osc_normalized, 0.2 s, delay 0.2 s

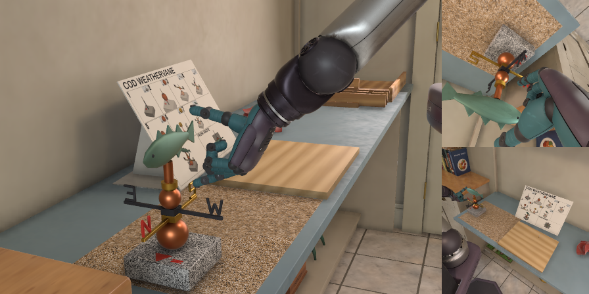R 602 204 1029, 91 -41 -8, 0 18 -98, 69, tips 15 -10 124, 15 104 124, 6 44 74, -10 40 66, -22 39 60. Base. Camera 557 988 1257, 1 -96 -28, -100 0 -3

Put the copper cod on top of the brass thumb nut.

[-0.079, 0.037, 0.175, 0.000, 0.000, 0.000, -0.44, 0.000, 0.000, 0.000, 0.000, 0.000, 0.000, 0.000, 0.000, 0.000, 0.000, 0.000, 0.000, 0.000, 0.000, 0.000, 0.000, 0.000, 0.000]
